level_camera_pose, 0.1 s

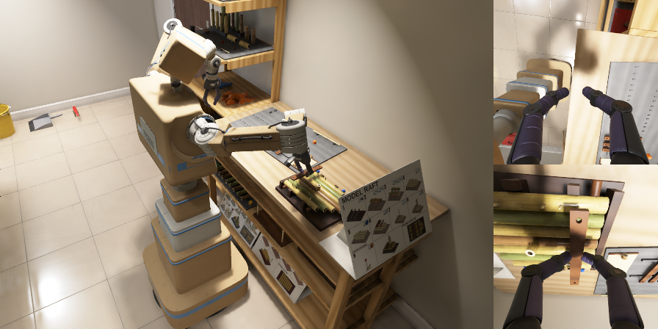R 256 901 1137, 26 95 17, -56 0 83, 13, tips 0 -14 145, 0 15 146. L -181 820 1624, -7 100 4, 75 3 66, 20, tips 0 19 146, 0 -18 146. Base. Camera 1010, 0 60 80, 100 -1 0
R564725534526595517444500583013t500500500i500500500 L455705656493600504575503566020t500500500i500500500 B500500500

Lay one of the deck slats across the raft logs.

R564726534526595517444500583000t500528484i500459473 Li500501500
